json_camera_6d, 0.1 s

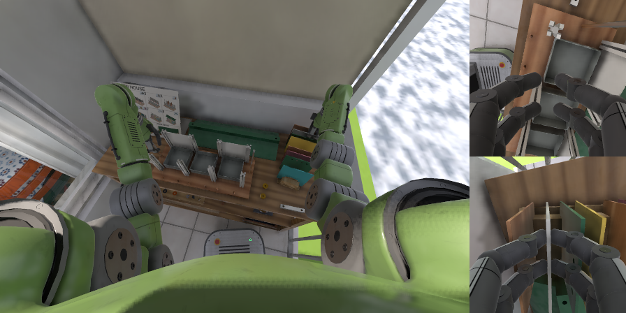R 419 -117 841, 2 51 86, -38 80 -46, 0, tips 18 -5 146, 18 8 146, -18 8 145, -18 -6 145. L -350 -44 680, 0 50 86, -3 -86 50, 13, tips 19 14 147, 18 -14 147, -18 -15 147, -18 15 146. Base. Camera 829, 0 -50 -87
{"right": {"position": [0.419, -0.117, 0.841], "rotation": [0.925, 0.319, -0.205, -0.379, 0.802, -0.462], "gripper": 0.000, "thumb": [0.018, -0.005, 0.146], "index": [0.018, 0.008, 0.146], "middle": [-0.018, 0.008, 0.145], "ring": [-0.018, -0.006, 0.145]}, "left": {"position": [-0.350, -0.044, 0.680], "rotation": [-0.999, 0.029, -0.015, -0.032, -0.864, 0.502], "gripper": 0.013, "thumb": [0.019, 0.014, 0.147], "index": [0.018, -0.014, 0.147], "middle": [-0.018, -0.015, 0.147], "ring": [-0.018, 0.015, 0.146]}, "base": [0.000, 0.000, 0.000]}

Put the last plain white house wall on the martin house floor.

{"right": {"position": [0.419, -0.121, 0.838], "rotation": [0.925, 0.320, -0.204, -0.379, 0.802, -0.462], "gripper": 0.000, "thumb": [0.018, 0.018, 0.132], "index": [0.018, -0.025, 0.125], "middle": [-0.018, -0.023, 0.125], "ring": [-0.018, 0.024, 0.126]}, "left": {"position": [-0.350, -0.044, 0.680], "rotation": [-0.999, 0.029, -0.015, -0.033, -0.864, 0.502], "gripper": 0.013, "thumb": [0.019, 0.014, 0.147], "index": [0.018, -0.015, 0.147], "middle": [-0.018, -0.015, 0.147], "ring": [-0.018, 0.014, 0.146]}, "base": [0.000, 0.000, 0.000]}
